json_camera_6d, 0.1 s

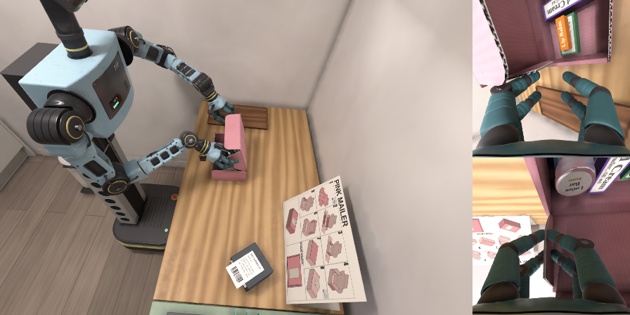R -12 16 1004, 81 40 43, 8 -80 60, 0, tips 18 -13 129, 19 0 128, -19 5 129, -19 -8 131. L -40 -194 1144, 51 63 58, -82 16 55, 32, tips 18 24 131, 19 -24 132, -19 -24 131, -19 24 131. Base. Camera 950, 6 -61 -79
{"right": {"position": [-0.012, 0.016, 1.004], "rotation": [-0.586, 0.448, 0.675, 0.076, -0.799, 0.596], "gripper": 0.000, "thumb": [0.018, -0.013, 0.129], "index": [0.019, 0.000, 0.128], "middle": [-0.019, 0.005, 0.129], "ring": [-0.019, -0.008, 0.131]}, "left": {"position": [-0.040, -0.194, 1.144], "rotation": [-0.252, 0.756, -0.604, -0.821, 0.164, 0.548], "gripper": 0.032, "thumb": [0.018, 0.024, 0.131], "index": [0.019, -0.024, 0.132], "middle": [-0.019, -0.024, 0.131], "ring": [-0.019, 0.024, 0.131]}, "base": [0.000, 0.000, 0.000]}

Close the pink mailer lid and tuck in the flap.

{"right": {"position": [-0.023, 0.020, 1.013], "rotation": [-0.452, 0.490, 0.745, 0.090, -0.806, 0.585], "gripper": 0.000, "thumb": [0.018, 0.004, 0.121], "index": [0.019, -0.024, 0.112], "middle": [-0.019, -0.022, 0.111], "ring": [-0.019, 0.024, 0.110]}, "left": {"position": [-0.053, -0.184, 1.152], "rotation": [-0.252, 0.757, -0.602, -0.794, 0.193, 0.576], "gripper": 0.032, "thumb": [0.018, 0.023, 0.131], "index": [0.019, -0.024, 0.132], "middle": [-0.019, -0.024, 0.131], "ring": [-0.019, 0.023, 0.131]}, "base": [0.000, 0.000, 0.000]}
